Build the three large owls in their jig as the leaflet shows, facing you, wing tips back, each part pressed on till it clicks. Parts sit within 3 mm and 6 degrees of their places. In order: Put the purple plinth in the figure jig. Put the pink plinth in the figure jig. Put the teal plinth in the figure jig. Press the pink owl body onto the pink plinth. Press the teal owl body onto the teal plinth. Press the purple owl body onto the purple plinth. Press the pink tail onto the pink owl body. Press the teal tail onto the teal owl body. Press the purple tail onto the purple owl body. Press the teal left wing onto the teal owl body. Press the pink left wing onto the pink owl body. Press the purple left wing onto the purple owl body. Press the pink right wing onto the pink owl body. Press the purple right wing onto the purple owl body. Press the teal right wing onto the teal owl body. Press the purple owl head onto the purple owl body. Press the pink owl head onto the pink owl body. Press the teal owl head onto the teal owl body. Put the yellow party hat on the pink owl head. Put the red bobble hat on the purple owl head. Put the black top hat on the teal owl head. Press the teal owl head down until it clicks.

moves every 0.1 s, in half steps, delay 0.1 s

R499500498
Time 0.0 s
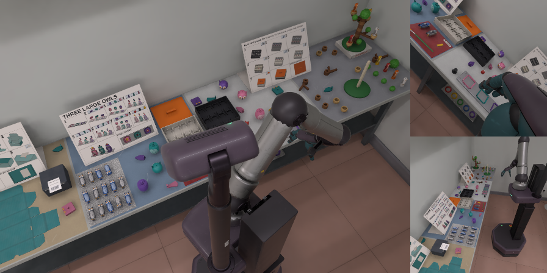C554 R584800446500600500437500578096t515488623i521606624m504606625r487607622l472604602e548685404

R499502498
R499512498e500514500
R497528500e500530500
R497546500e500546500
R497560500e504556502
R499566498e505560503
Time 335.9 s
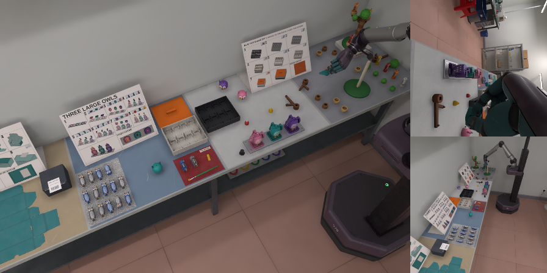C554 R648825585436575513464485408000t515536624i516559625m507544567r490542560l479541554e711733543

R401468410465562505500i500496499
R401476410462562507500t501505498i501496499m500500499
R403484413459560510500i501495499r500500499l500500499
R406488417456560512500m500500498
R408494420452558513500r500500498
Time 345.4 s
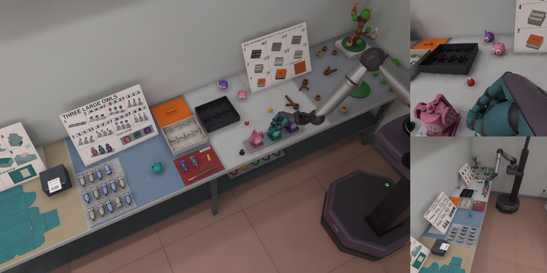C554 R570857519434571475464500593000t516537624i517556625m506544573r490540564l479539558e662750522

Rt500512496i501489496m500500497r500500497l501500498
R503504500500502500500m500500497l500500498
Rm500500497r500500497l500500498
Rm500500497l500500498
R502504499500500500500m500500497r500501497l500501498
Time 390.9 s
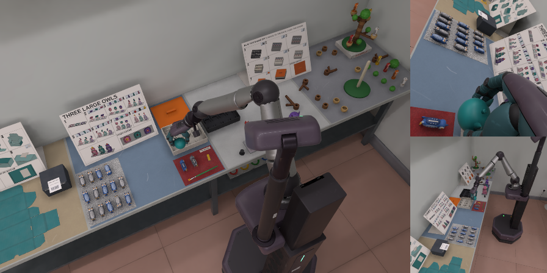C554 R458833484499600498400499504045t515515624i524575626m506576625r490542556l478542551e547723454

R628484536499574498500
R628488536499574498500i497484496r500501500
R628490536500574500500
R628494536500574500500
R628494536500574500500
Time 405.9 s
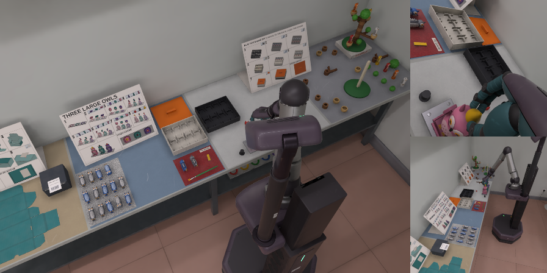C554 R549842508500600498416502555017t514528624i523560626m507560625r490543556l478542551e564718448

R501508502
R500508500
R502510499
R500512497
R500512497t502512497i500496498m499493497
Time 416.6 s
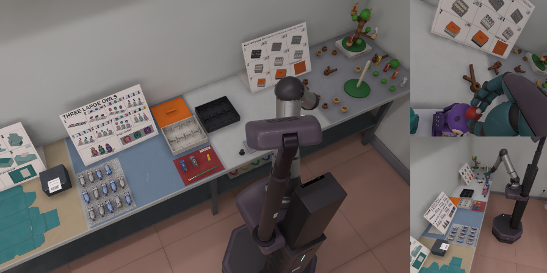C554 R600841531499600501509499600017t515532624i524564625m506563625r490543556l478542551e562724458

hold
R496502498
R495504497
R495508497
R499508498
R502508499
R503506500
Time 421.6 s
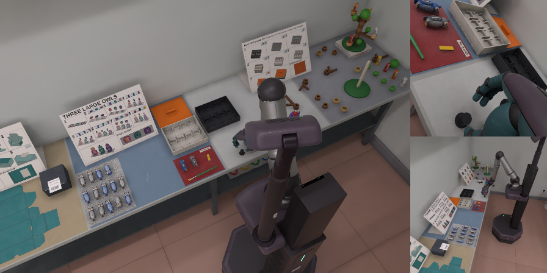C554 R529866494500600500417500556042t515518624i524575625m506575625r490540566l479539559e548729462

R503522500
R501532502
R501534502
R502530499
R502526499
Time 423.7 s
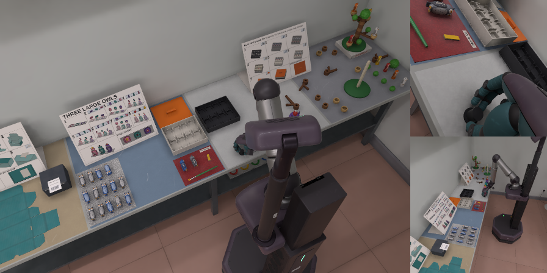C554 R529876495500600500417500556022t515528624i524566625m506563625r490540566l479539559e545738470

Rt500505500i500496500m500495500
Rt500505500i500496500m500495500
Rt500500499i500496501m500500499
Rt500499499i500496500m500501499
R500498497t500506499i500499500m500497499
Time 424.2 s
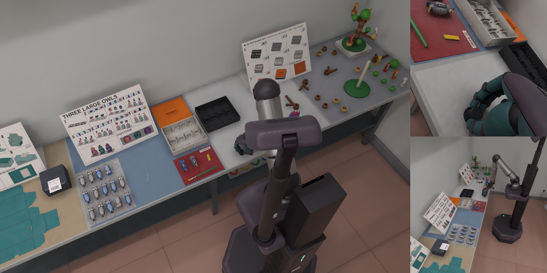C554 R529875495500600500417500556014t515531625i524561626m506560626r490540566l479539559e545738470

R500494497t501513497i499498498m500493498r500501498l500500499
R502484499t501514497r500500497l501500497
R502474499t501513496i499495498m499493497r500500497
R502460499t501513496m499492497r500500497
R502450499r500500497l500500498
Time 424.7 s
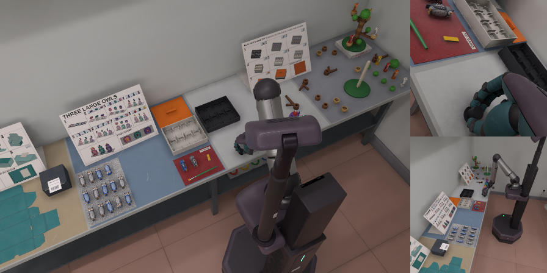C554 R529874495500600500417500556012t515533624i524561625m507560626r490540563l479539557e546736469

R502450499r500500497l500500498
R502456499i499494498r500500497l500500498
R502472499r500500497l500501498
hold
Rr500501498l500501498
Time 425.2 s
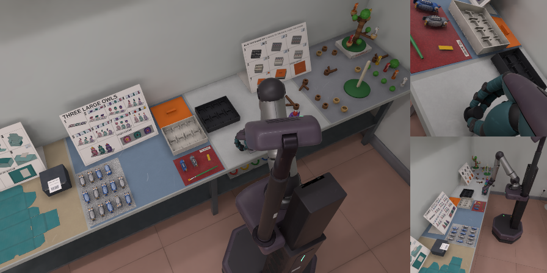C554 R529865495500600500417500556012t516533624i524561625m506559626r490540559l479540554e548728462

hold
hold
R502472499r499501499l500501499
R503444500
R510408503501498502500
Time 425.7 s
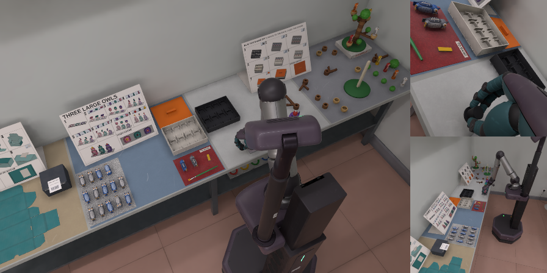C554 R529863495500600500417500556012t516533624i524561625m506559626r490541557l478541552e548727461

R519386508t500512496m500492496r500502499
R535372518
R552370527t500514496i499494498m500491496
R575386540t500516495i499493498m499491496
R599408551499500498500t501518495m499490496
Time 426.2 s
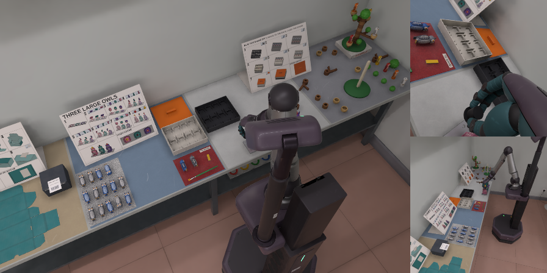C554 R535839498499600501417499555012t515533624i524560625m507559625r490543556l478542551e554715441

R620440561499498498500
R630466568
R634492569t501514496i498494498
R634510569t500511496i499495498m500491496e530540586
R620530561500498500500
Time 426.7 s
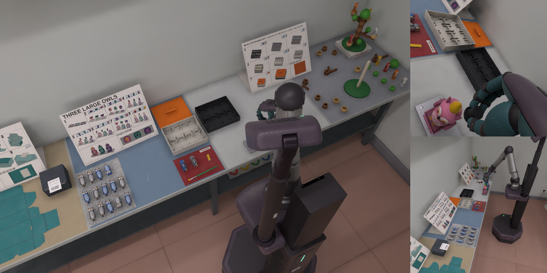C554 R561830513500600500416500554012t516533625i524560625m506559626r490543556l478542551e560716445

R598544550t500514496i499494498
R563552531t501516495m499491495
R535550515t501518494i498493498m499490495
R514534504
hold
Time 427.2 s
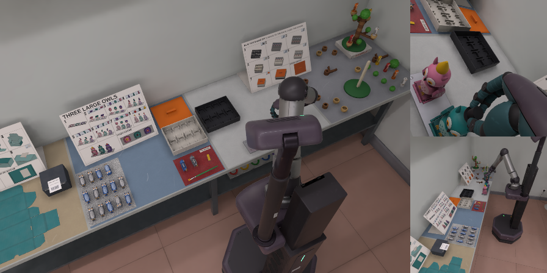C554 R575839520500600500416500554011t516533624i523560625m506558625r490543556l478542551e566724458

hold
hold
hold
R499502498
R499506496
R499508498
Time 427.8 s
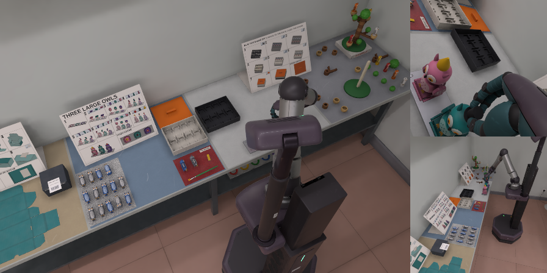C554 R575840520500600500416500554011t516533624i523560625m506558625r490543556l478542551e566724459

R500508500
R498508501
R500508500
R499510498
R500510497
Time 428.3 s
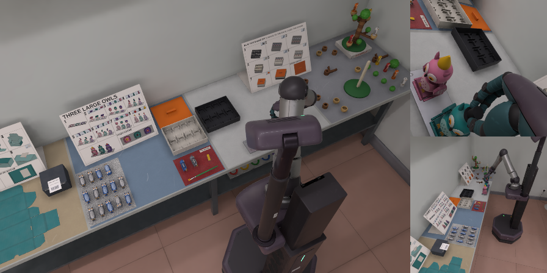C554 R574842520500600500416500554011t516533624i523560625m506558625r490543556l478542551e566725460

R500512497t500517494
R500512497
hold
hold
hold
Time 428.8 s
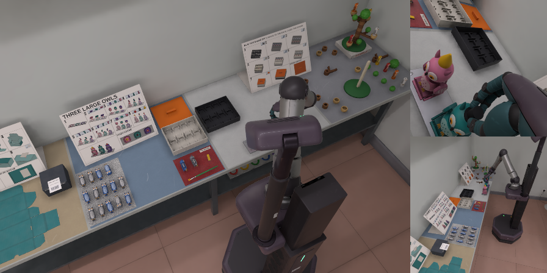C554 R574843520500600501416499554011t515533624i523560625m506558625r490543556l478542551e567726461

R500504497
R500500497
R500500497500502500500
R500500497500504500500
R500500497500506500500
R500500497500506500500
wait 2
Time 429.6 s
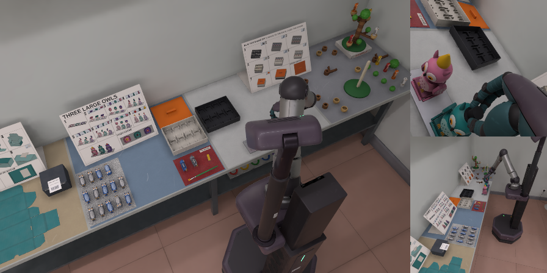C554 R574843520500600501417499556011t515533624i523560625m506558625r490543556l478542551e567726460

hold
Rt500509498i500497499m500495498
Rt501500500i500499500m500499500
Rt500498500i500502500m500502500
Rt500496500i500504500m500504500
Rt500490500i500511500m500512500r500499502l500499501
Rt500487500i500515500m500518500r500497503l500500503
Rt500491500i500510500m500512500r500499505l501498505
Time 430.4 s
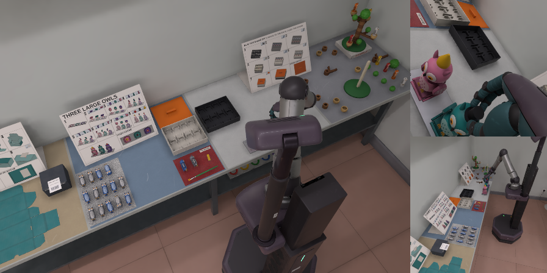C554 R574844520500600501418499557027t515525625i524568625m506567625r490542557l478541552e567726460

Rm500505500r500499503l500499503
Rr500500502l501498504
Rr500501504
Rr500500504l501499503
hold
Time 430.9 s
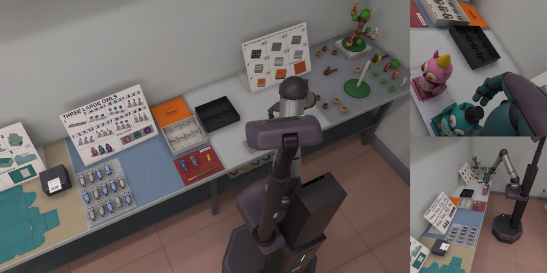C554 R574843520500600501418499557042t515518625i524575625m506575625r490541564l479539558e567726460

Rl500500502
Rr500499501
R500486497
R500466497r500500501
R514444492508502504500r500500501
R533432481520506509500
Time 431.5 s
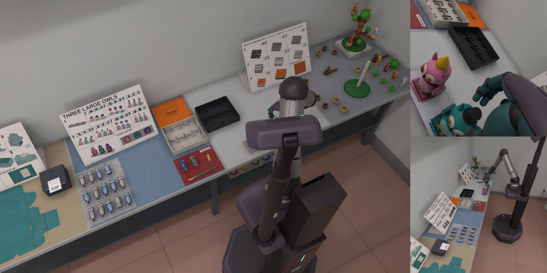C554 R574841520500600501418499557042t515518625i524575625m506575625r490540566l478539560e566725459

R558440470531510516500e537472453
R573460460540512522500e554486465
R573482463540512522500
R562494469535510518500
R541498478526506513500
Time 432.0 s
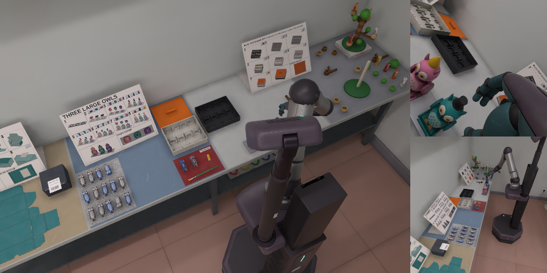C554 R587832515488596526424474559042t515518625i524575625m506575625r490540566l479539560e576721451

R523500487
hold
hold
hold
R487498506492498496500t500494500i500506500m500506500
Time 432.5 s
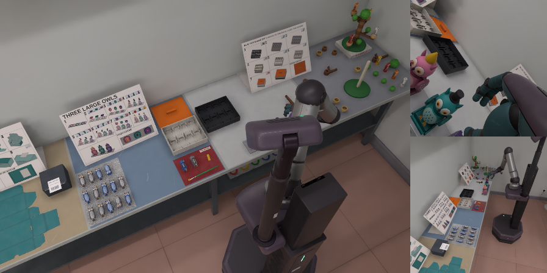C554 R589832513485594532425468558042t515518625i524575625m506575625r490540566l479539560e579722451

R470498514483492491500t500484500i500517500m500516500
R447498524472486484500
R434500529465482479500
R429510533464482477500
R434520532465482479500
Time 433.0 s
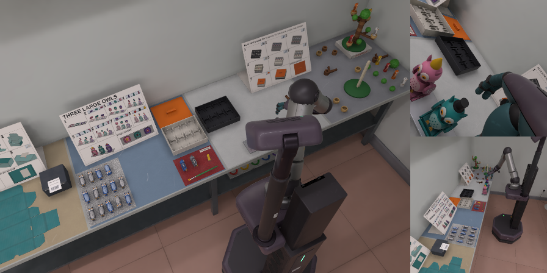C554 R582832517491598516419484556073t515503625i524591625m506591625r490540566l479539560e573721452

R450532524475488484500t500499500
R470538514484492490500
R487546506
R494552499
R499554498
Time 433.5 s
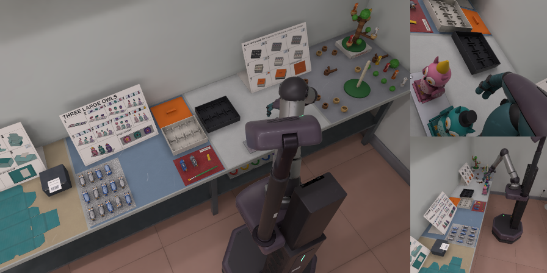C554 R574839520500600501414499551075t515502625i524592625m506591625r490540566l479539560e566724458

R500554497500500500500
R500546497
R500540497e503522526
R500530497
R499520498
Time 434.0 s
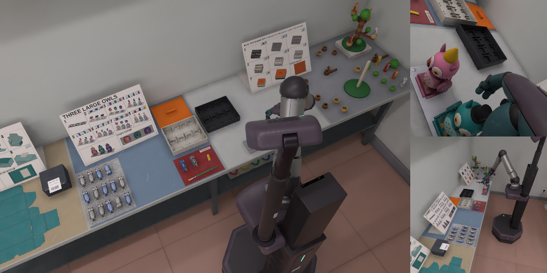C554 R574850520500600501414500551075t515502625i524592625m506591625r490540566l479539560e568730464

R500514497
R502508499
hold
hold
hold
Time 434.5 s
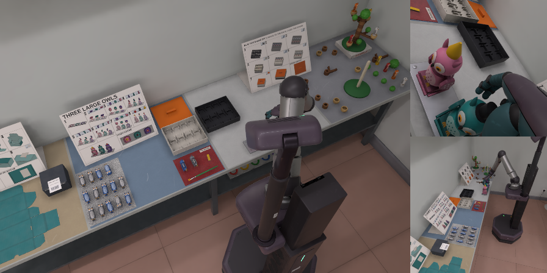C554 R574852520500600501414499551075t515502625i524592625m506591625r490540566l479539560e568731466

Rt500504500i500494500m500495500
R500498497500498500500
Ri500494500m500495500
Rt500503500i500494500m500495500
Rt500504500i500494500m500495500
Ri500495500m500495500
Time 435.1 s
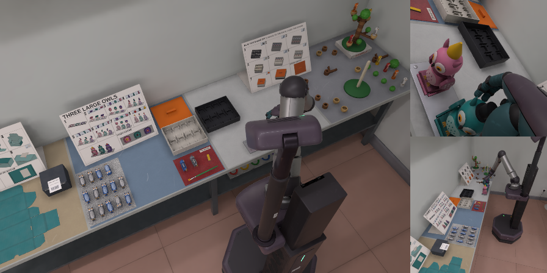C554 R574852520500600501414500550061t515507625i524582625m506583625r490540566l479539560e568731466

Rt500504500i500495500m500495500
Rt500504500i500495500m500495500
R502498499500502500500t500504500i500495500m500495500
R502498499500504500500t500504500i500495500m500495500
R502498499500506500500t500499500i500501500m500495500
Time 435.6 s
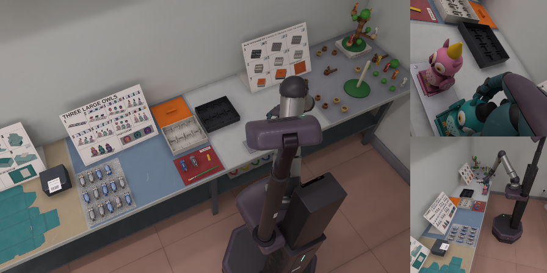C554 R574852520500600501414500551050t515511625i524576625m506577625r490540566l479539560e568731466

R500500497500508500500t500504500i500499500m500499500l500500499
Rt501512499i499496500m500496499r500500497l501500498
Rt502519498i499492499m500493498l501500497
Ri499492499r500500497
Rt502519497i499489498m500489497r500500497l501500497
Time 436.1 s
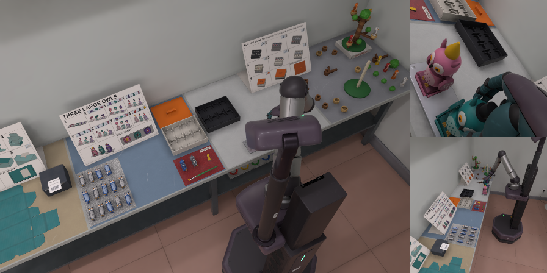C554 R574852520500600501416500554047t514513625i524575625m506576625r490540563l479539557e568730465

Rr500500497
Rr500500497l501501498
Rr500500497l500500498
R499498498502504499500
R499498498502506499500r500501497l500500498
R499498498500506500500
R502498499500506500500
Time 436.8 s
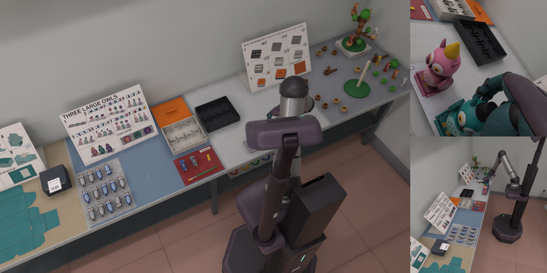C554 R574852520500600501417500555047t514513624i524575625m507576625r491540559l479539553e568730465

R502498499t503519497r499501499l500501499
hold
hold
Rt502514498i499492499m499492498r500501499
Rt500505500i500497500m500497500r501500500
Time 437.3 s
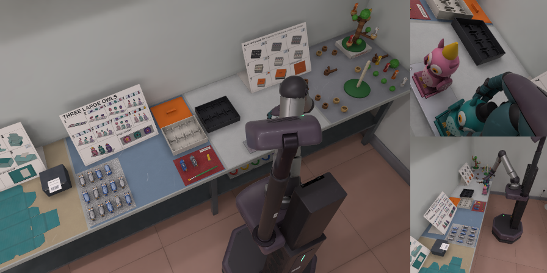C554 R574852520500600501418500557047t515513624i524575625m506576625r490542557l479540552e568730465

Rt500499500i500501500m500501500
Rt500497500i500503500m500503500r500499500
Rt500495500i500505500m500505500
Rt500486499i500517499m500516499r499500503l500500503
Rt500491500i500514500m500513500r500499504l500499503
Rt500495500r500501505l500499506
Rr500499505
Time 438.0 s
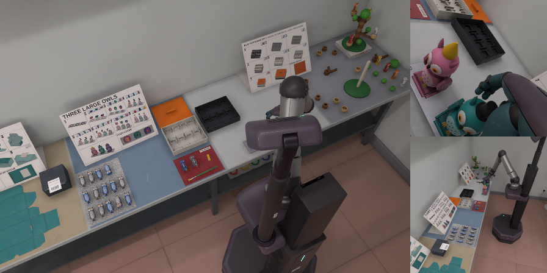C554 R574852520500600501418500557076t515501624i524592625m506591625r490540560l478540554e568730465

Rt500501500r500500504l501500504
Ri500499500r500499503
Rr500500502
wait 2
R500496497
R500476497
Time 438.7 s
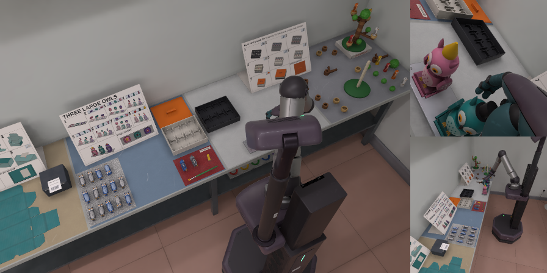C554 R574852520500600501418500557075t515502624i524592626m506592626r490540566l479539559e568730465

R500452497
R500420497
R503398495501500502500
R519390475505500503500
R541398452512500506500
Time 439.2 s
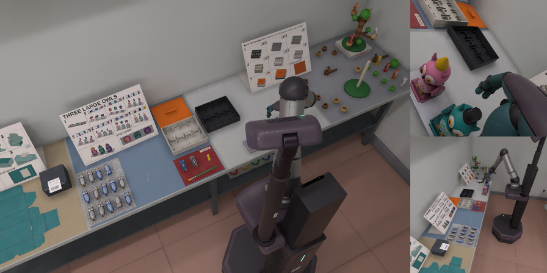C554 R574839520500600502418499557075t515502624i524592626m506592626r490540566l479539559e566724458

R566426425520500509500e523458426
R580454408526500513500e536472443
R582480407528500513500
R577492413524500511500
R559498430520500509500
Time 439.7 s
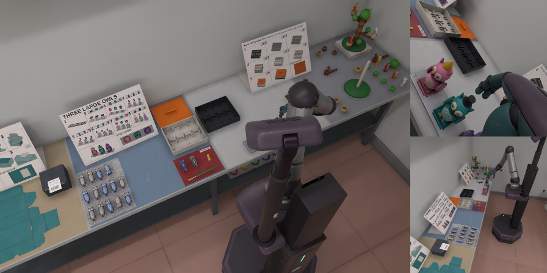C554 R589827504492598518419483556075t515502624i524592626m506592626r490540566l479539559e573716444

R545500447513500507500
R526500469508498504500
hold
R503500495
R500500497500500500500
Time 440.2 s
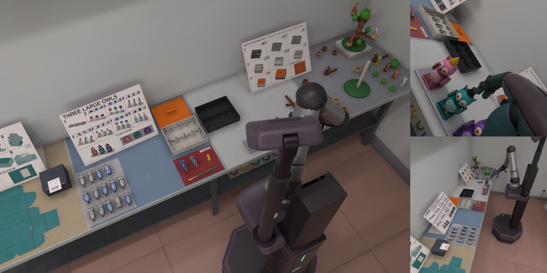C554 R595827497489596524419477554075t515502624i524592626m506592626r490540566l479539559e577716443

hold
hold
hold
hold
hold
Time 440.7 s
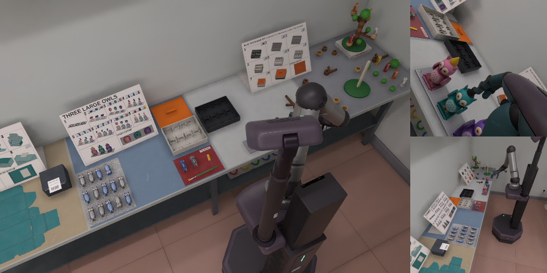C554 R595827497489596524419477554075t515502624i524592626m506592626r490540566l479539559e577716443

hold
hold
hold
hold
hold
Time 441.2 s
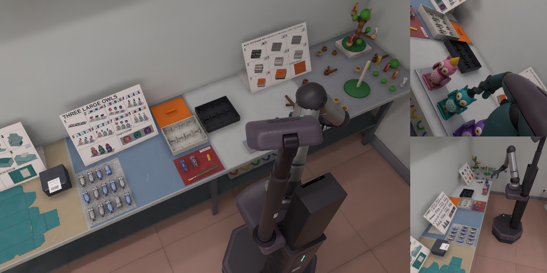C554 R595827497489596524419477554075t515502624i524592626m506592626r490540566l479539559e577716443

done
